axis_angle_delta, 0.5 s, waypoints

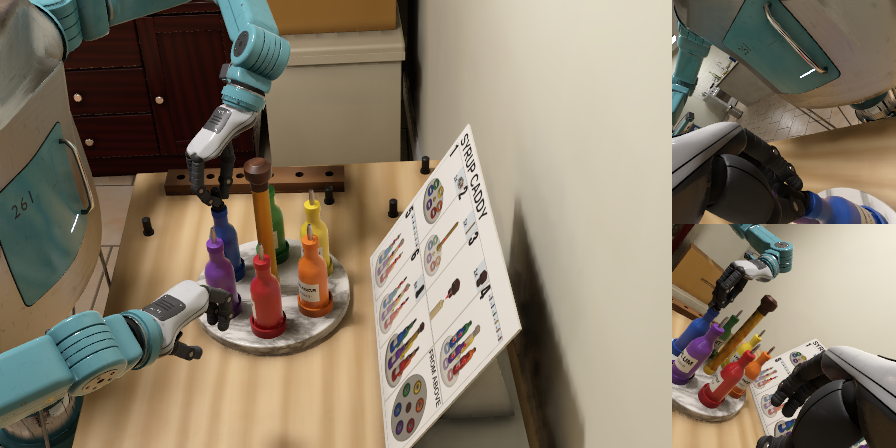R 422 -148 193, 16 38 -91, 38 83 41, 30, tips 15 24 124, 24 69 125, 6 69 125. L 338 144 183, 6 -14 -99, 49 86 -9, 5, tips 14 -38 124, 25 -57 126, 7 -58 125. Base. Camera 789 -874 1026, -20 74 -64, 97 23 -4

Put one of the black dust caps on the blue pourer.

right position: 0.0 0.0 0.0; thumb: 0.0 0.0 0.0; index: 0.0 -0.1 0.0; middle: 0.0 -0.1 0.0
left position: -0.1 -0.1 0.7; gripper: 0.0; thumb: 0.3 -0.9 -0.3; index: -0.1 0.5 -0.2; middle: 0.0 0.4 -0.2
base: -0.1 0.0 0.0
